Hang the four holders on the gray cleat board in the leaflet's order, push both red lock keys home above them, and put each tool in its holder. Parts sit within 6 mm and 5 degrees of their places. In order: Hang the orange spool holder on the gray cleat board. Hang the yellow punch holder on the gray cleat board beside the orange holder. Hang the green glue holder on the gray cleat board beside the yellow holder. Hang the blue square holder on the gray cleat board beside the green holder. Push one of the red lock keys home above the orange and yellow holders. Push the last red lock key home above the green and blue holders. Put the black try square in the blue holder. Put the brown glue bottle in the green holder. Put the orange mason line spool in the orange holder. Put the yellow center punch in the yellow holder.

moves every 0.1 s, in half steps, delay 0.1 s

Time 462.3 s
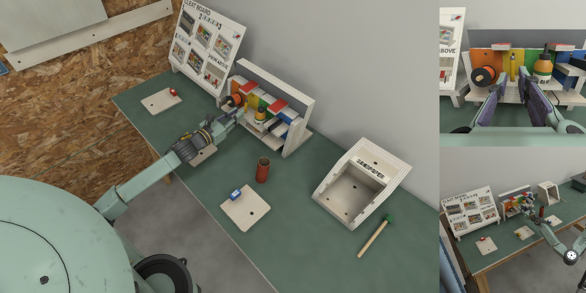C551 R508654414572499569569500428022e395673315

R454440460500500500540
R460436465500500500540
R464438467500500500540
R471450474500502500540
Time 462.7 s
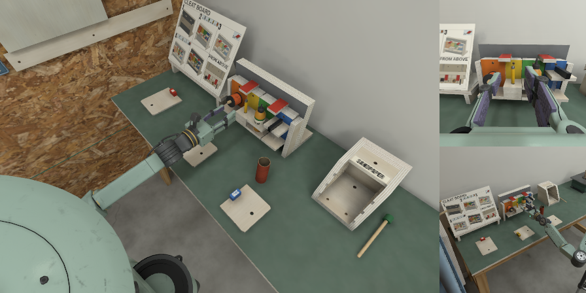C551 R498643405572499569569500428050e386661305

R478462483e482440470
R487480490e492460483
R495492495e499484494
Re502496500
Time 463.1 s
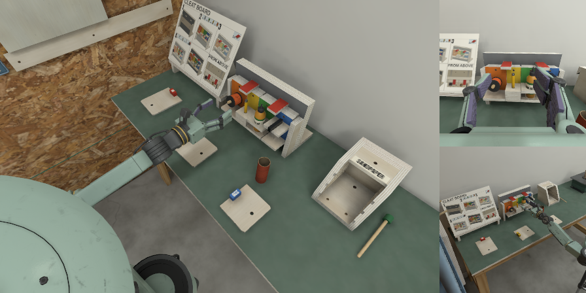C551 R493635401573499568568500427086e382649299

hold
hold
hold
hold
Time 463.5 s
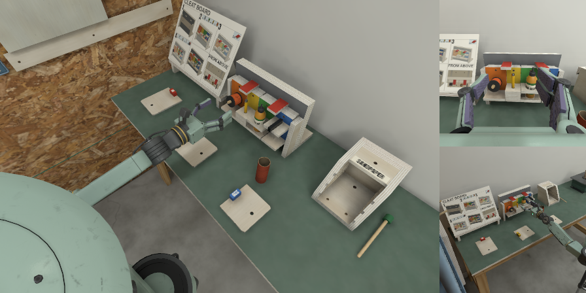C551 R493635401573499568568500427090e382649299

hold
hold
R498498500
hold
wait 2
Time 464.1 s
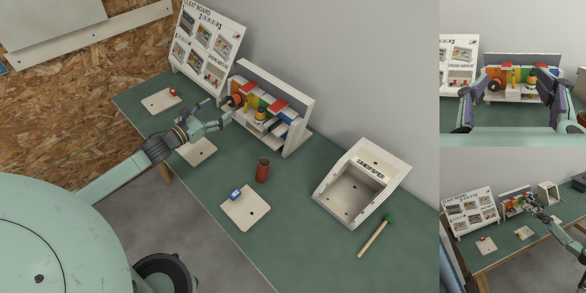C551 R493634401573499568568500427090e382648298

hold
hold
hold
hold
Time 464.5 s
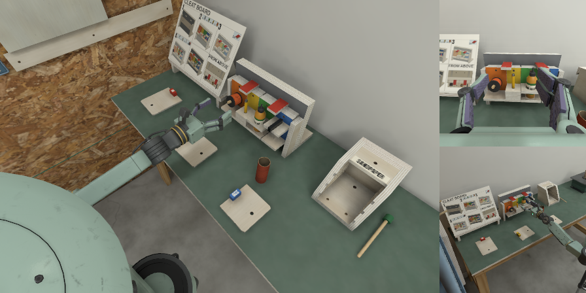C551 R493634401573499568568500427090e382648298

hold
hold
hold
